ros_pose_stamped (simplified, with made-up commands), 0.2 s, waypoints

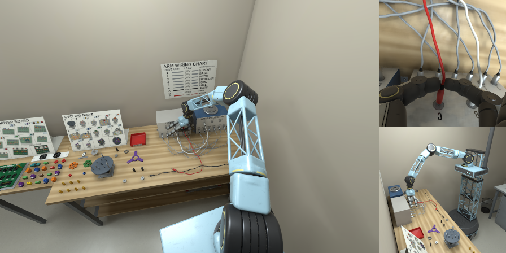R 888 -57 112, 13 13 -98, 4 99 14, 4, tips 0 -16 159, 30 124 157, 0 11 161, -30 125 157. Base. Camera 17 178 1074, 67 -22 -71, -31 -95 0
pose: {position: {x: 0.8876, y: -0.0573, z: 0.1121}, orientation: {x: 0.023, y: 0.995, z: 0.069, w: 0.063}}
gripper: {position: 0.0037}
thumb: {thumb_x: 0.0000, thumb_y: -0.0156, thumb_z: 0.1586}
index: {index_x: 0.0303, index_y: 0.1245, index_z: 0.1572}
middle: {middle_x: 0.0000, middle_y: 0.0113, middle_z: 0.1610}
ring: {ring_x: -0.0303, ring_y: 0.1247, ring_z: 0.1569}
base: {forward: 0.0000, left: 0.0000, turn_left: 0.000}

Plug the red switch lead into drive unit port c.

pose: {position: {x: 0.8878, y: -0.0572, z: 0.1120}, orientation: {x: 0.023, y: 0.995, z: 0.069, w: 0.063}}
gripper: {position: 0.0000}
thumb: {thumb_x: 0.0000, thumb_y: -0.0019, thumb_z: 0.1500}
index: {index_x: 0.0303, index_y: 0.1190, index_z: 0.1617}
middle: {middle_x: 0.0000, middle_y: -0.0087, middle_z: 0.1469}
ring: {ring_x: -0.0303, ring_y: 0.1192, ring_z: 0.1619}
